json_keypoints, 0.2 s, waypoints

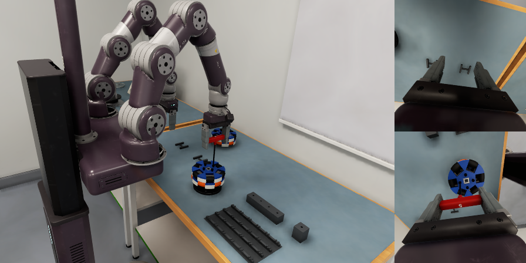R 385 -122 194, -1 0 -100, -100 2 1, 83. L 356 187 163, 0 0 -100, 1 100 0, 70. Base. Camera -246 -859 669, 54 73 -41, 81 -58 4
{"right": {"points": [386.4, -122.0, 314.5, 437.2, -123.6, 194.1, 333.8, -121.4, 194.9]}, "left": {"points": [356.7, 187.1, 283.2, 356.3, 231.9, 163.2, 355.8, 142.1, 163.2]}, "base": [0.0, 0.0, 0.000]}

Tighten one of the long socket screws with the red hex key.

{"right": {"points": [385.8, -122.8, 314.7, 427.0, -101.3, 194.6, 343.5, -143.4, 194.8]}, "left": {"points": [356.6, 187.1, 283.2, 356.2, 232.1, 163.2, 355.7, 142.2, 163.2]}, "base": [0.6, 0.4, 0.001]}
